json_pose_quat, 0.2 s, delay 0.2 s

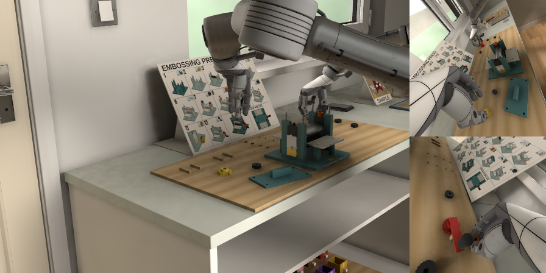R 781 -346 785, 0 0 -100, 69 72 0, 10, tips 17 39 133, 26 67 135, 7 64 134, -11 43 68. L 567 282 957, 0 0 -100, -50 87 0, 29, tips 15 -28 134, 25 -74 135, 7 -74 135, -12 -75 131. Base. Camera -283 1229 1281, 69 -67 -29, -70 -71 -3
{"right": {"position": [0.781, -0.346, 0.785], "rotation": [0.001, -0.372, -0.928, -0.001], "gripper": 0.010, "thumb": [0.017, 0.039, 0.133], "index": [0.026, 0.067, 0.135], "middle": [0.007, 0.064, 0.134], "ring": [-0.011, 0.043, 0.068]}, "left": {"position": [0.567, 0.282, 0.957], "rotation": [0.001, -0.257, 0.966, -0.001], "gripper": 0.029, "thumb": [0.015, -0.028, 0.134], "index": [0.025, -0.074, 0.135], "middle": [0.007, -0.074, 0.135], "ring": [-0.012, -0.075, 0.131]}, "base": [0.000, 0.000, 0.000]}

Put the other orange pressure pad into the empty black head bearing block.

{"right": {"position": [0.779, -0.345, 0.834], "rotation": [0.001, -0.360, -0.933, -0.001], "gripper": 0.000, "thumb": [0.017, 0.046, 0.132], "index": [0.025, 0.062, 0.134], "middle": [0.007, 0.062, 0.134], "ring": [-0.011, 0.044, 0.063]}, "left": {"position": [0.568, 0.282, 0.957], "thumb": [0.015, -0.029, 0.134], "middle": [0.007, -0.075, 0.135]}}
